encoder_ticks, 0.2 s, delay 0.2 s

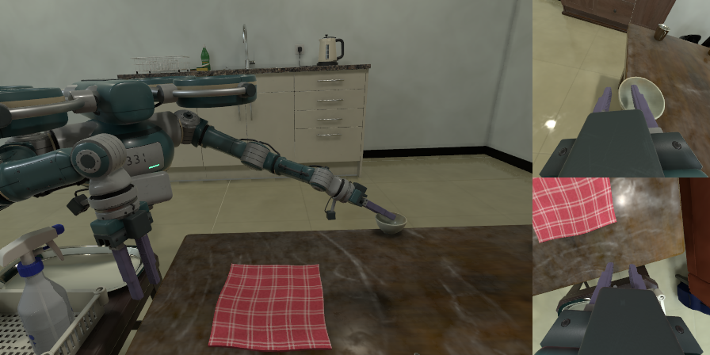R joints 89 30 -75 77 -96 97 -157, 432 -143 129, 11 7 -99, 39 -92 -3, 28. L joints 55 39 -42 34 9 -33 77, 543 539 37, 65 57 -50, 75 -59 31, 36. Torso joints 130. Camera 892 -282 468, -68 65 -34, 70 72 -4
3061,2388,1195,2921,957,3147,264,28,2672,2495,1570,2433,2151,1675,2930,36,130

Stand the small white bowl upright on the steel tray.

3061,2388,1195,2921,957,3147,264,28,2672,2495,1570,2433,2151,1675,2930,0,130
